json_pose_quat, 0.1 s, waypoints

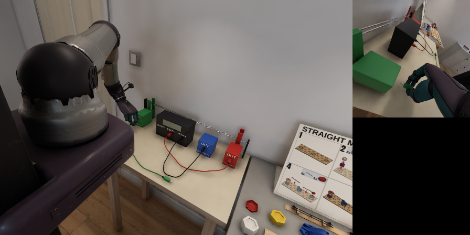R 552 231 53, 8 -2 -100, -20 -98 0, 7, tips 14 36 124, 23 57 126, 6 59 125, -10 42 56, -22 42 51. Base. Camera -133 -303 582, 81 32 -49, 42 -90 10
{"arm": {"position": [0.552, 0.231, 0.053], "rotation": [0.006, 0.994, -0.101, 0.042], "gripper": 0.007, "thumb": [0.014, 0.036, 0.124], "index": [0.023, 0.057, 0.126], "middle": [0.006, 0.059, 0.125], "ring": [-0.010, 0.042, 0.056], "little": [-0.022, 0.042, 0.051]}, "base": [0.000, 0.000, 0.000]}

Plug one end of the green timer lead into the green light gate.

{"arm": {"position": [0.568, 0.229, 0.052], "rotation": [0.006, 0.994, -0.097, 0.042], "gripper": 0.000, "thumb": [0.018, 0.059, 0.114], "index": [0.022, 0.044, 0.120], "middle": [0.005, 0.049, 0.120], "ring": [-0.011, 0.042, 0.056], "little": [-0.021, 0.042, 0.051]}}
